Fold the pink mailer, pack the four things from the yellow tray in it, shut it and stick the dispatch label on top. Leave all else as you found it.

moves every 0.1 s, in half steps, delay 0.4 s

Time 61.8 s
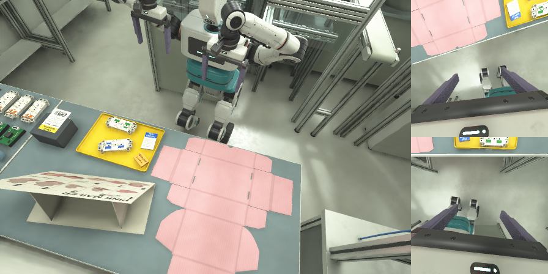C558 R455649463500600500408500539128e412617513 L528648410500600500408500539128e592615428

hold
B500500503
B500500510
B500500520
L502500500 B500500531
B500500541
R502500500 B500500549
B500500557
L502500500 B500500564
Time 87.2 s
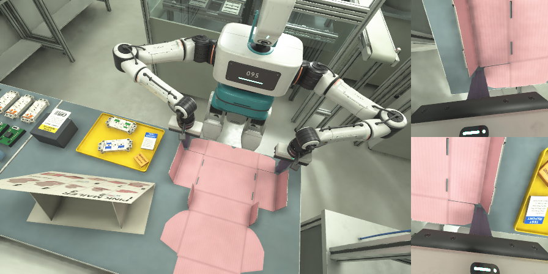C558 R496711374500600500403500524000e437633420 L599711349500600500403500524000e672638365

R508472498 L490472502
R514460497 L486458503
R523450492 L475450506
R535446490 L465446508
R546452487 L451452512
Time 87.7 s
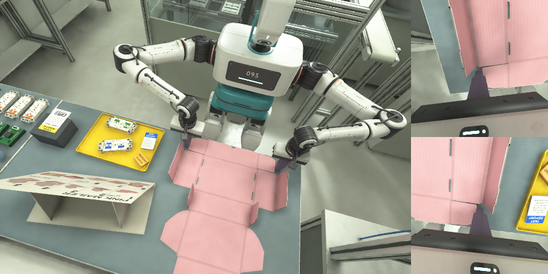C558 R497708374499600500403499524000e438631419 L597709349501600500403501524000e670636363

R556466484 L444466514
R564484483e538482454 L436484516
R566498482e538486454 L433498514
R562508485499500494500e537498458 L436508516501500506500
R558518486498500490500e525508469 L440518517502500510500
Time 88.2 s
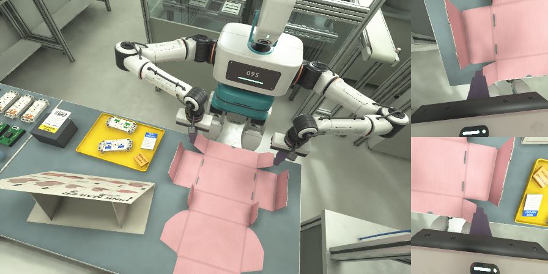C558 R506695372499600500403499524000e444625412 L589695352501600500403501524000e663630359

R552530487497500486500 L446530513503500514500
R547538489496500484500 L453538511504500517500e490522494
R535544492496500484500 L463542509504500516500e497522497
R525544492497500488500 L475544506501500512500
R513538495 L486540503
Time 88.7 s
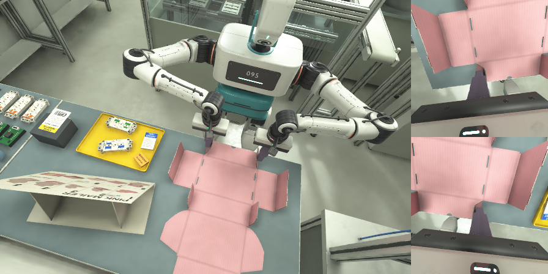C558 R523699368505600499403505524000e452625402 L572699356495600502403495524000e651631353

R506528499 L496528501500500502500
R502508500 L500508500
R500484500 L500484500
R500446500 L500444500
R499414502498496500500 L498410499500504500514
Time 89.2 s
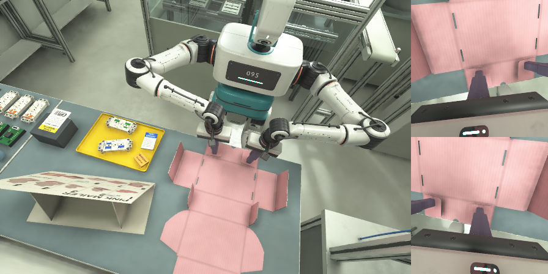C558 R529709366513599497404513524000e452632400 L566709357486599503404486524000e650637352

R497412513498474500500 L485410487496528501513
R494430526499448504500e497464513 L467430473492558502530
R490456533498428507500 L456460463490578502500e454484489
R489478538496416507500 L451486458488588503534e447498486
R489492540496414507500 L448500457486594503500e447508486
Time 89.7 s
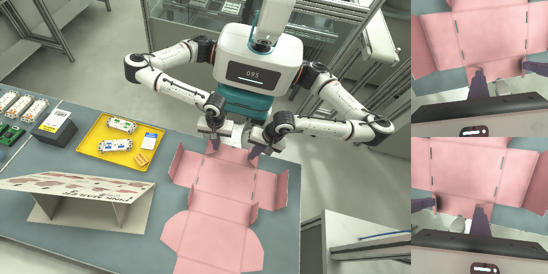C558 R529694368513599497402513516000e452626402 L565693356486599503406486532004e649630352

R490498542498414507500 L446502457486594503536e448510488
R488500542498412509500 L448502457486594503500e446510490
R487498540496412507500 L451506458484590504511e445508493
R488498536496418507500 L459522465486576503500
R489498531498426507500 L469538475491558504500
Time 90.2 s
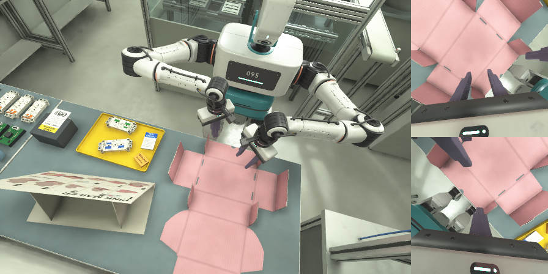C558 R526687378507600501418506443000e451623404 L551688345487599504461491592065e635630348

R493498522499452504500 L482532484495534503500
R498500511500478502500 L492516492496514501500
R499500504 L496504499498504500500
hold
R500500500500500500500
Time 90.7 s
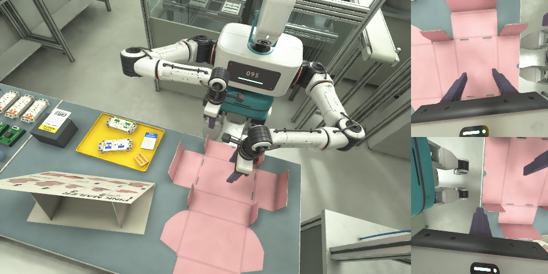C558 R523687387500600500473500404000e450625405 L542694337487599504522499598076e624635347

hold
R500506500 L502506500
R500530500 L502534500
R500554500 L500564500
R500558498 L498570500
R500550498 L500556500
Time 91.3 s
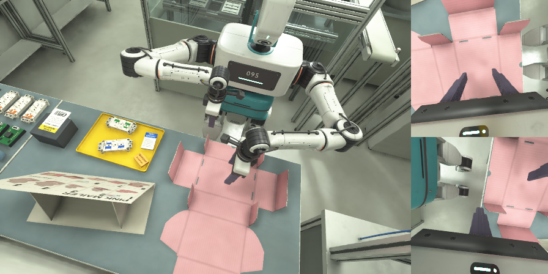C558 R523687387500600500476500403000e450625405 L541695337486599503524500597076e624635347

R499528494 L500540500
R498508490 L500528500
R496494484 L500516500
R493486481
R492476477
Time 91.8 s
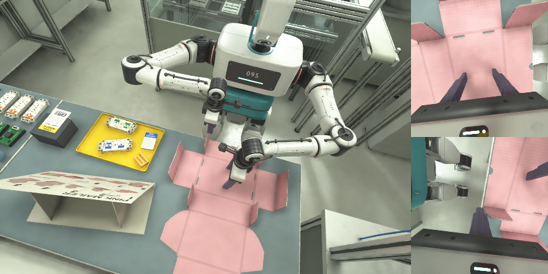C558 R522700387500600500476500403000e449632403 L541710336487599503524500597075e624643347

R493470471
R491468461500500500500e506482499
R489470453502500500500e504482499
R487474448508500498500
R487480446514500497500
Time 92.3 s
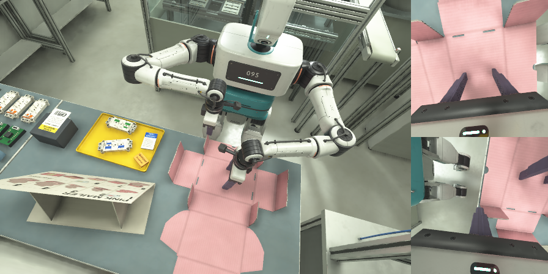C558 R521695382500600500476500403000e449630404 L541710336486599503524500597076e624643347

R486488444514500497500
R487496446513500495500
R487504448513500495500
R488510449514500497500
R489516453512500497500
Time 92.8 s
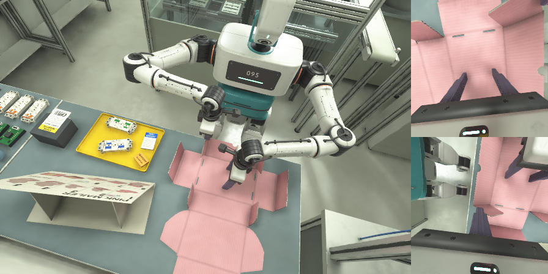C558 R518688370502599511476511403000e452628401 L541710336486599503524500597076e624643347

R490520459510500498500
R492522469
R494524477
R497524486
R499522496 L500510500500500500492e502494500
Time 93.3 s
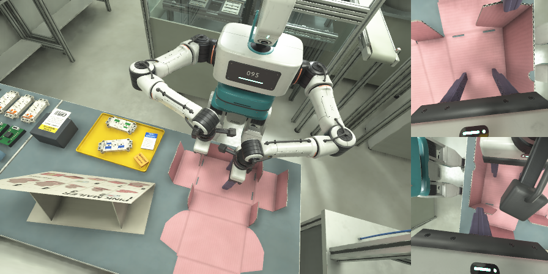C558 R515689357506597523477524406000e459632395 L541710336486599503524500597076e624643347

Re500498500 L500472500
L500428502500500500483
L499398513500500502500
L501402529500500502493
R501514506 L505424554501500506500
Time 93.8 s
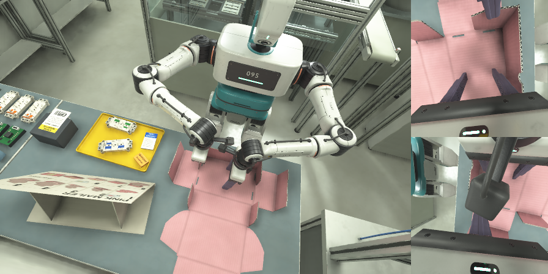C558 R514692353506597522477523406000e460632394 L541708336487599503524500597067e624641347

L507450579502502508495
L507480579504500507500
L504508567503500505500
L503538538e512514499
L501558512
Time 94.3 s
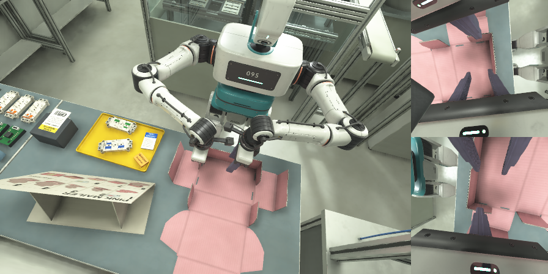C558 R514692353505597522477523405000e460632394 L542686348482598504524501597047e628631348

L500562502
L500556500
L498534499
hold
L500500500
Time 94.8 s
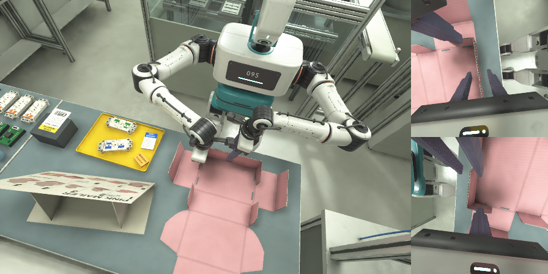C558 R514692353506597522477523405000e460631394 L543696357480598505524500597047e631636347

L500500500500500500460
L500500500500500500460
L500500500500500500460
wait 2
L500500500500500500470
hold
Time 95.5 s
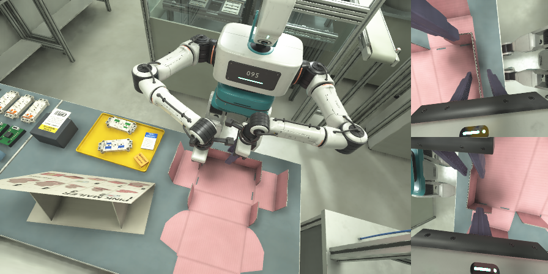C558 R514692353506597522477523405000e460632394 L543700357480598505524500597047e631639347

hold
hold
hold
L500502500
L500506500
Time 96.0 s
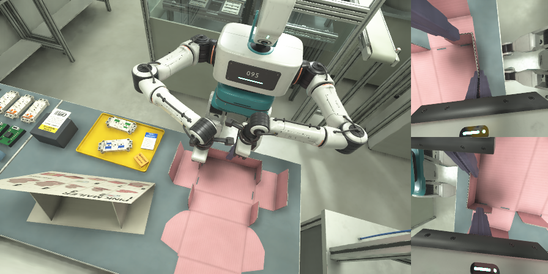C558 R514692353506597522477523405000e460631394 L543700357480598505524500597003e631639347

L500510500
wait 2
R498484499502500500532
R494458483500500500540
R485460440490500502540
R478484402483500504540
R471500381479500505540
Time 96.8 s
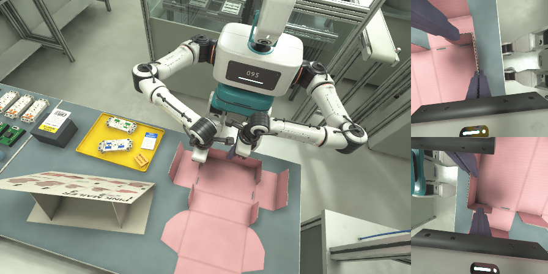C558 R514690354505597523477524406000e460631394 L543700357480598505524500597003e631639347

R468504378479500505540e549490474
R471518390479500507540
R475532407481500507523
R486552444488500503500
R494564477
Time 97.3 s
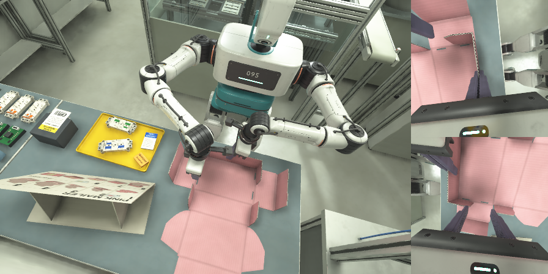C558 R508685329503600509476510403086e470628388 L543700357480598504524500597003e631639347

R499572494496500501500
R498566500
R502536510
R504502517
R505480521e479482513
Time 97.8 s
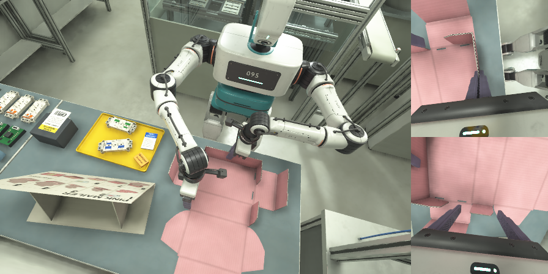C558 R505699316500600501476501403109e475635384 L543700357480598505524500597003e631639347

R505470521
R507466527506500499500
R510466535512500497500
R512466540516500496500
R511470547516500496500
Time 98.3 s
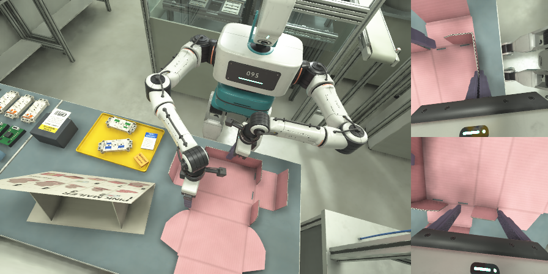C558 R506699320500600499476498403110e470634387 L543700357480598505524500597003e631639347

R513478552512500497500
R513488554
R515498554506498499500
R515506552504498499500e474496519
R514514548504500499500
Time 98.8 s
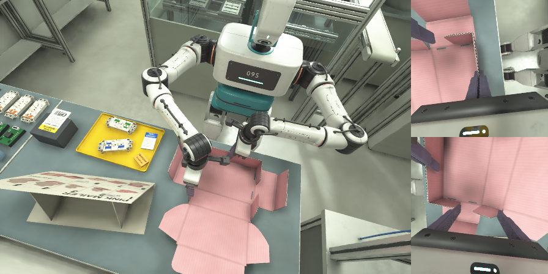C558 R508690329501600505476505403111e467630389 L543700358480598506525499597003e631639347

R510522543504500499500
R507530535502500500500
R502536526502500500491
R500540518504500499500
R500542510506500499500
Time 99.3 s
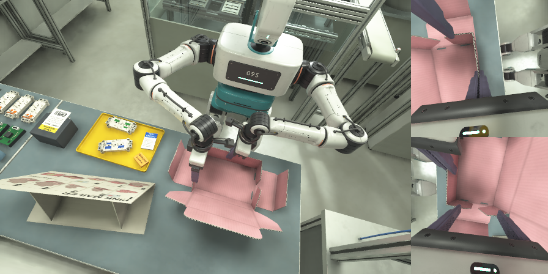C558 R511688341500600501476501403110e460628394 L543700358480598505525500597003e631639347

R499538506
R497538503
R496536501 L498506492
L498504492502498500523
hold
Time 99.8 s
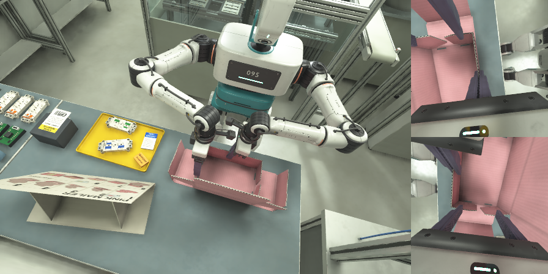C558 R512690345499600495476495403100e456629397 L543700358480598505525501597003e631639347

hold
L499502494
L499494496500498500511
L499456496
L504418491500494502519e507454504
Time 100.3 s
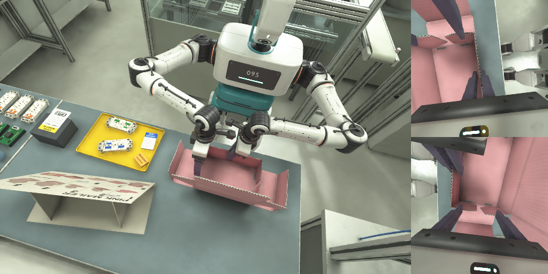C558 R512690345499600495476495403100e456629397 L543700358480598505525500597026e631639347

L524420472502470508500e544458510
L548444453505442511518
L564470439506426517500
L570490434505418519518
L574498431505414519500
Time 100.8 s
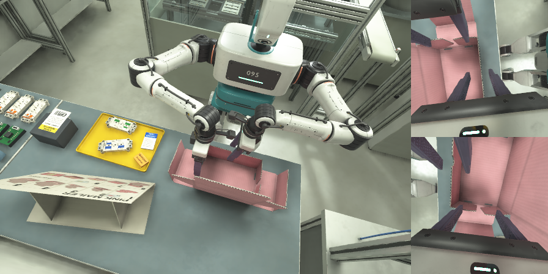C558 R512690345499600495476495403100e456629397 L545686355477597502514501599056e635632348

L576498430507414519518e589506544
L578498430507416519500e579506547
L578498430504416517518e569506545
L576500432504418517500e553508541
L568498440506428515500e541506533
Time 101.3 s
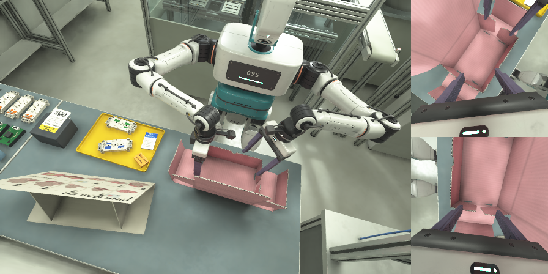C558 R512690345499600495476495403100e456629397 L565681339464592483441492581110e662633358

L544500461504452509500e523502519
L520502479501478504500
L505504488500492500500
hold
hold
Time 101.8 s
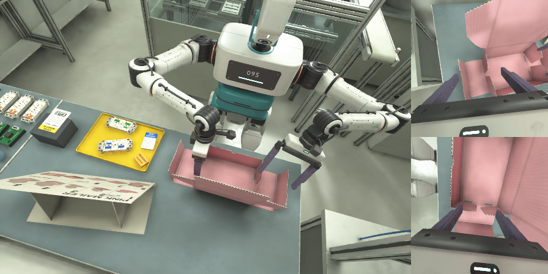C558 R512690345499600495476495403100e456629397 L584680324469588463406478526128e676635368

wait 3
L496506493
hold
L496506493
hold
hold
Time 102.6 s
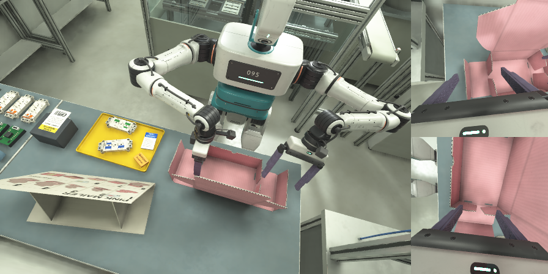C558 R512690345499600495476495403100e456629397 L585680323470587462405478523128e676635368

hold
R500538508512498497486 L487530487502502501500
R504542516 L475562475502504501500
R504542516 L468584469499502496500
L465590465495500489500
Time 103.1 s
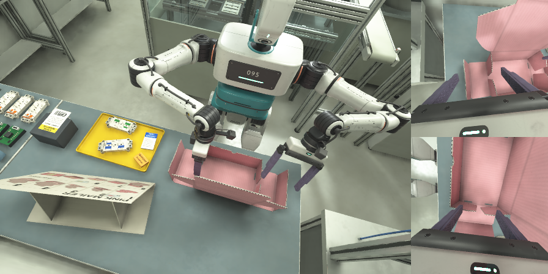C558 R512690345499600495476495403100e456629397 L584681323470587462405478523128e675635368

L469588466496500484500e447518459
L475576471496500484500e449516467
L475550481495500489500
L475528492496500491500
L485506497
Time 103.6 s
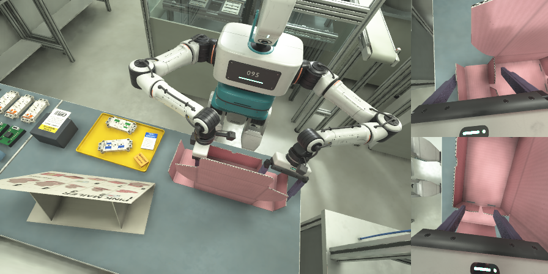C558 R513691346500600500476500403085e457630396 L577702315475589462404484525128e666642360

L487490499500502502500
R501534504500500500500 L484468500502502510500
L480450503504502516496
L471442507506502523500
L461438509508502531500
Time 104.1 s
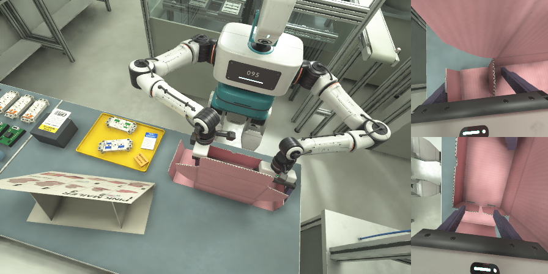C558 R513691346500600500476500403085e457630396 L573708313483590459403492524128e658643355

L450442514512504540506
L444454516514504550490
L446472515516504558492e549524533
L452490514517504560486
L456506513515504554500
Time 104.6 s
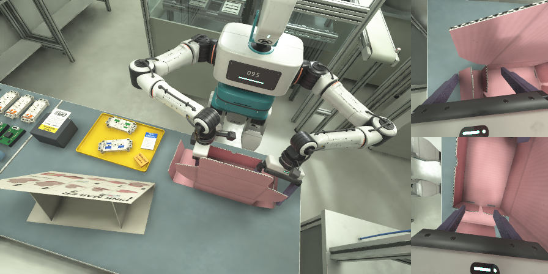C558 R513691346500600500476500403085e457630396 L569692313466587463406474523127e663641358

L458524512514506542484
R494506493 L498512492500500490500
R494506493 L511522487499498478517
R497508495498500500500 L498500490
R502510500 L502500501
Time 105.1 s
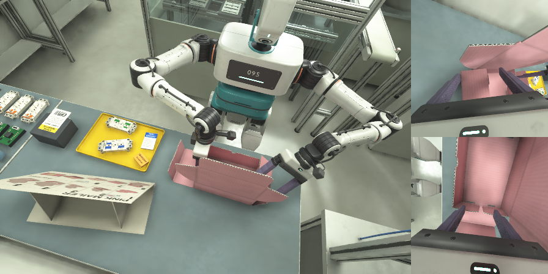C558 R513691347500600500477500403085e457630396 L564681315437571468423440521101e674644366

R504510499
hold
hold
R500518500 L503504497500506502490
R499526502 L505506497503510503494
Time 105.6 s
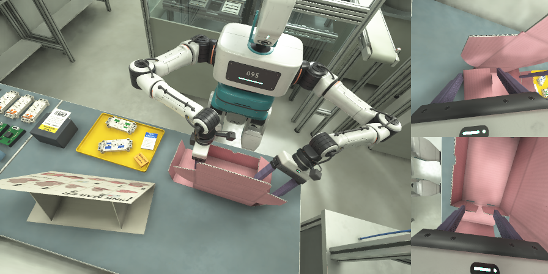C558 R513690346500600500477500403086e457630396 L565683313445577467417448520118e671643364

R499532502 L497512497504506507500
R499536502 L488518501503502512500
L482516502504500516500
R497538503 L474518504506502517493
L480502501506502517500
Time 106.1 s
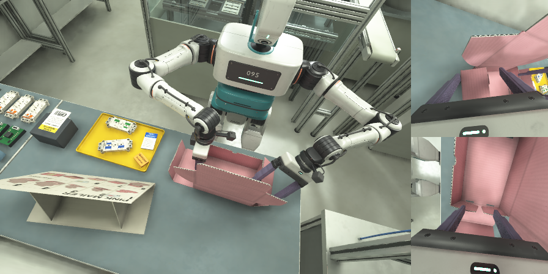C558 R513690346500600499477499403085e457630396 L566684313441575471420445523108e673644365

L484496502506500517484
R499536504 L488504501
L486510501500500502483
L488510501500500498500
hold
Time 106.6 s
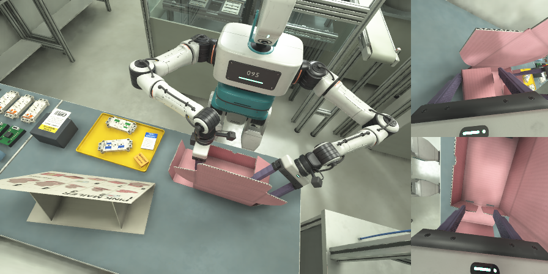C558 R513690345500600499477499403084e457630396 L562685314430567474429433521109e675648367

hold
L498504499
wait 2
R499540504504500499490
R499542504
hold
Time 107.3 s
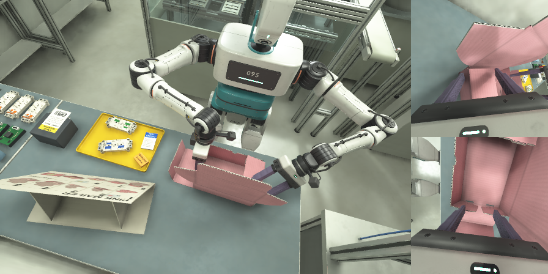C558 R513690345500600499477499403084e457630396 L560687315430566474429433521092e674648366

R499538504502500500500
hold
hold
L495518497495498489500
L493532496488496476483
L493530496481494474500e476490479
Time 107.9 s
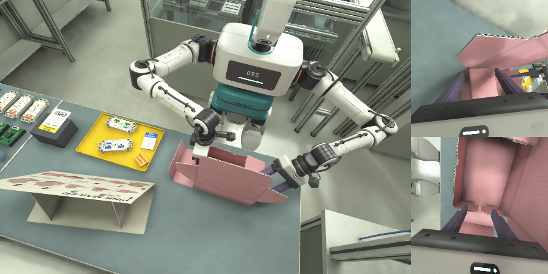C558 R513691345500600499477499403072e457630396 L560687315430566474429433521092e674648366

L499524496478492478476e480490484
L501520498480490484500e485498489
L500520498481492488490e486506491
R498538507 L501522498479492489490e488512493
L500522500479492491490e488516493
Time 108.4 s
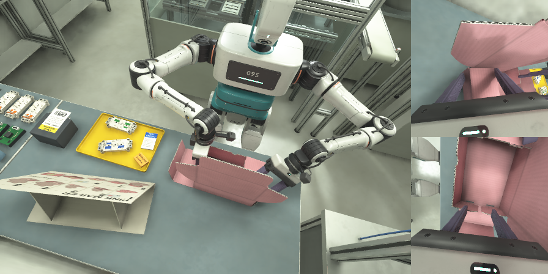C558 R513691345500600499477499403072e457630396 L560692315442573464418448525070e669647363

L501522498480492493492e490516494
L500522500482494494490
L504518499483496496491
L508516498483496496482
R499538504 L509514496481494490500
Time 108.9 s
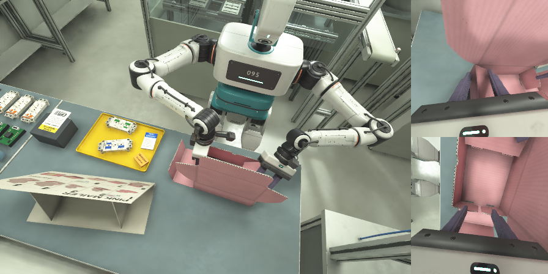C558 R513691345500600499477499403072e457630396 L562696314455569443411463527050e666649360

L506510499480496484490
L507508496477496473484
L503506497477498464490
L507508496483500465490
L513510493491500471500e470492485
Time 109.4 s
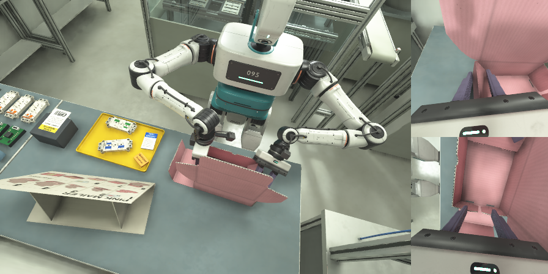C558 R513691346500600499477500403072e457630396 L563699314463560429407475528031e663654359

L513514493496500483500e486494493
L509516494500498492491e495500497
L509520494499496496491e496506499
L505522495497496497493
L503526495495498497500
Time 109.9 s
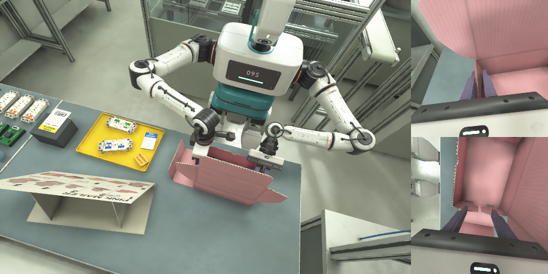C558 R513691346500600499477500403072e457630396 L565700314478555419405505530019e653654354

R499538504 L501530494495498497500
L501530494497496495500
L501530496501496494496
hold
L499530496501498494504
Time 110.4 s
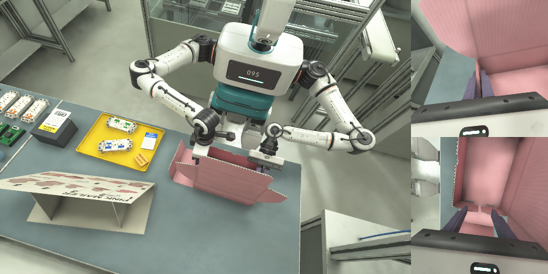C558 R513691346500600499477499403072e457630396 L565700314476551417405504530011e654656355

hold
hold
hold
hold
L499538496502498493508
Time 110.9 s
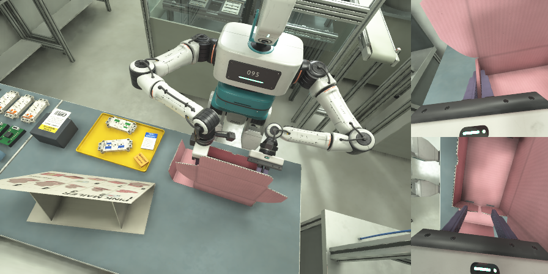C558 R513691346500600499477499403072e457630396 L566700314477550417404504529009e654656355

L499546496504498493500
L499550496502498493508
L499552494501498494500
L496550493495500497508
L496552493
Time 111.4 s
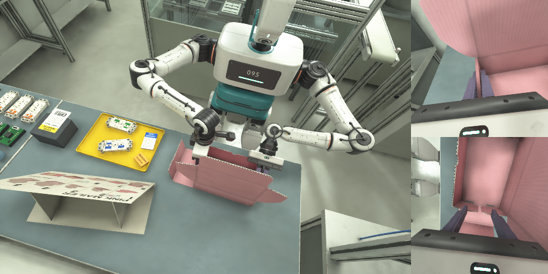C558 R513691346500600499477499403072e457630396 L566701314477552418404504529011e654656355

hold
R499506494502500500500 L499504494500500500508
hold
hold
hold
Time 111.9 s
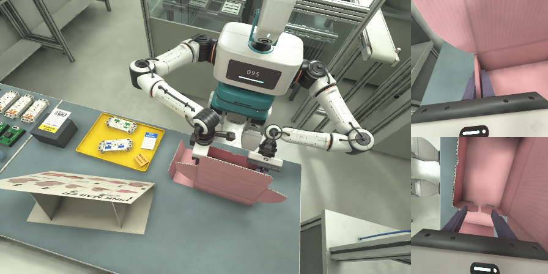C558 R512691346500600499477499403072e457630396 L566704314479557421404505529013e653656354

hold
R492476500494524493507 L501518494491498496500
R484448502490550486519 L502528491488498493500
R478456501487570479500 L502532493
R475484500484586475531e441502564 L502532493491496496500
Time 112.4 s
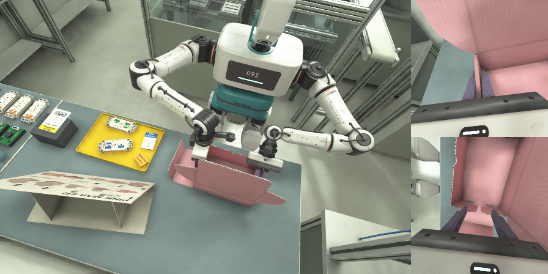C558 R512691345500600500477500403074e457630396 L566704314479559422405505529012e653656355

R471498499483592473500e443506569
R469500499483594473515
R467502498483594473500
R467500498483592471511
R467500498485588473500
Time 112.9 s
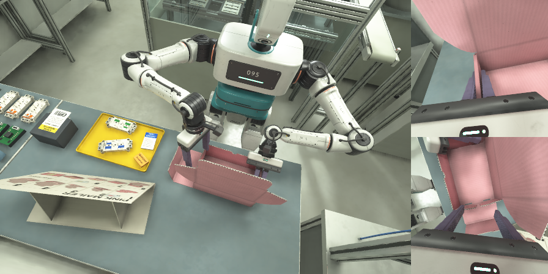C558 R507682346513598483426498433105e444629410 L566704314479558421405507530013e653656355

R469500499486580477500
R479502499492552483500e491500523
R489504497496524493500
R495502495500508498500
hold
